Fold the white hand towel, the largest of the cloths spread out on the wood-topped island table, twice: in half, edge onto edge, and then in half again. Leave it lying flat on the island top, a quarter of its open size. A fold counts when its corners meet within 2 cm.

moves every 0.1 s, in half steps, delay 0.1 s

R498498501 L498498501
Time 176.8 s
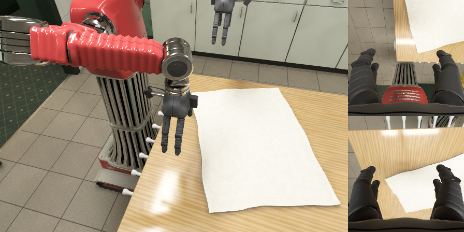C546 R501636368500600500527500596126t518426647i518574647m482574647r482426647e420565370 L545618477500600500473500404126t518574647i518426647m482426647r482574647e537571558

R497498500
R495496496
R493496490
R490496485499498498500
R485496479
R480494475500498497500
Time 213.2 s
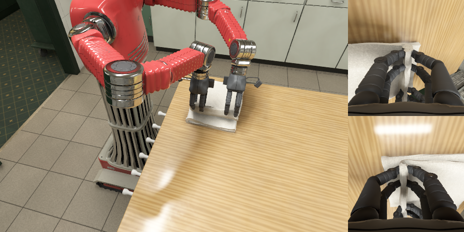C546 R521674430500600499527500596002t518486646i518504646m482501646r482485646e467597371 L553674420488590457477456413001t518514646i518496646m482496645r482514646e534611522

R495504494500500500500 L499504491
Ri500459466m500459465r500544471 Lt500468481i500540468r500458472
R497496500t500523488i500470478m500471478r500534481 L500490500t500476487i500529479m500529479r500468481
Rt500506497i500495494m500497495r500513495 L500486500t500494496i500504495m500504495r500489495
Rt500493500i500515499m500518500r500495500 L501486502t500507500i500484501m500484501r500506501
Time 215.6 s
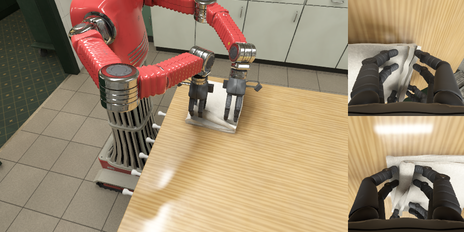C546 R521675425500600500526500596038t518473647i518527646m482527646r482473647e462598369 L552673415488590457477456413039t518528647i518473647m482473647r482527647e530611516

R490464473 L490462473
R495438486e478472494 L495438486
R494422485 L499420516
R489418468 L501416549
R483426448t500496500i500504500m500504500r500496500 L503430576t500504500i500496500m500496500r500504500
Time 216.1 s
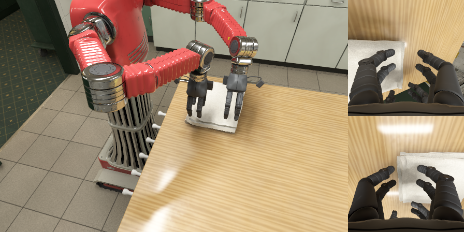C546 R519662419500600500526500596048t518468647i518532646m482532646r482468647e454592366 L551659413489590457477456413047t518532647i518468647m482468647r482532647e531602518

R479436434t500493500i500507500m500507500r500493500 L504444595t500507500i500493500m500493500r500507500
R475448424t500490500i500510500m500510500r500490500 L504460605t500510500i500490500m500490500r500510500
R473456418t500492500 L505470610i500491500m500492500r500509500
R473462418m500505500 L504478608
R472464417 L505480610e518478608
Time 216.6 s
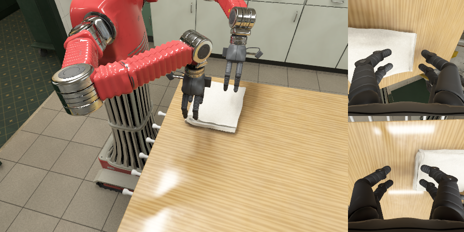C546 R513647400500600500526500596068t518458647i518541646m482541646r482459647e438593362 L552648438489589457477455414067t518542647i518459647m482459647r482541647e542594547

R475466424e454502494 L507480609i500499500r500501500e511482605
R479470434 L506478611m500499500
R485476449 L506478611
R488484462 L506480611
R492488479 L505480600
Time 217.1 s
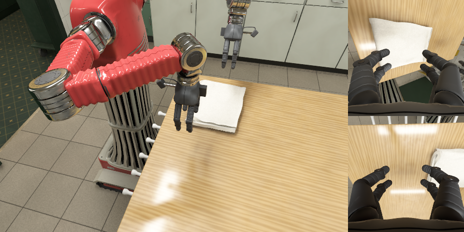C546 R508641382500600500526500596069t518457647i518542646m482543646r482458647e429594361 L554643467489589457477455414069t518543647i518457647m482457647r482543647e543591575

R494494492 L503484586
L502488565
L502490548
L501492529
hold
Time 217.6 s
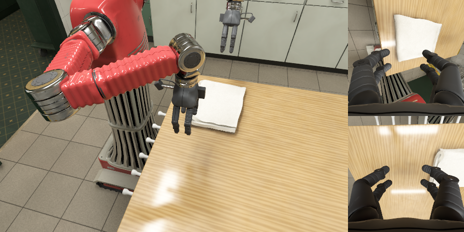C546 R507640380500600500526500596069t518457647i518542646m482543646r482458647e429594361 L555640485489589457477455413069t518543647i518457647m482457647r482543647e540592590

hold
hold
hold
hold
hold
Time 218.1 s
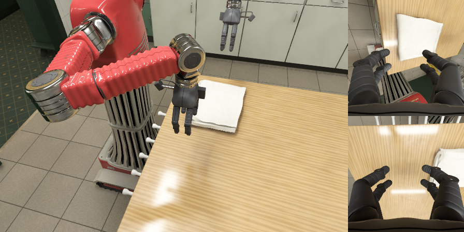C546 R507640380500600500526500596069t518457647i518542646m482543646r482458647e429594361 L555640486489590457477456413069t518543647i518457647m482457647r482543647e540592590

hold
hold
hold
hold
hold
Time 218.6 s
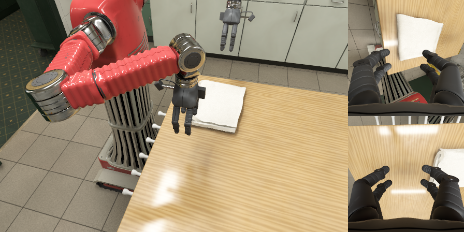C546 R507640380500600500526500596069t518457647i518542646m482543646r482458647e429594361 L555640486489590457477456413069t518543647i518457647m482457647r482543647e540592590

done
